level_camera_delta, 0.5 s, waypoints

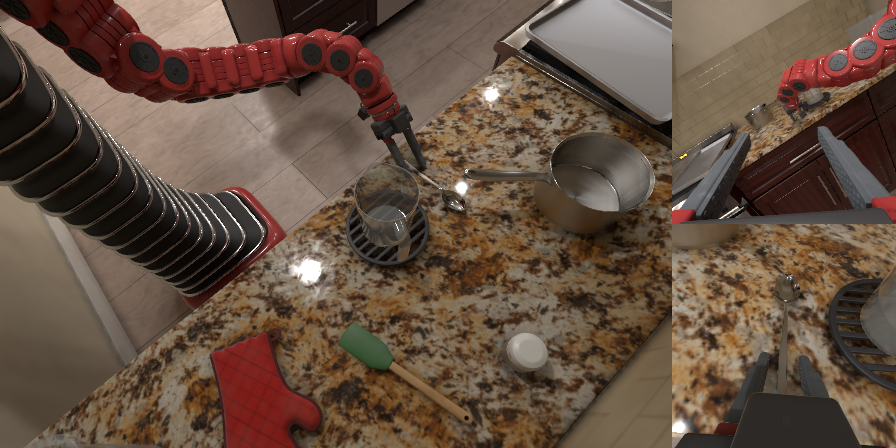R 100 752 496, 42 74 -52, -77 -1 -64, 34. L -172 555 957, 49 7 -87, -81 41 -42, 80. Camera 1680, -10 90 43, 99 11 0

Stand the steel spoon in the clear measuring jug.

R501503500502499500466 L500500499500500500500
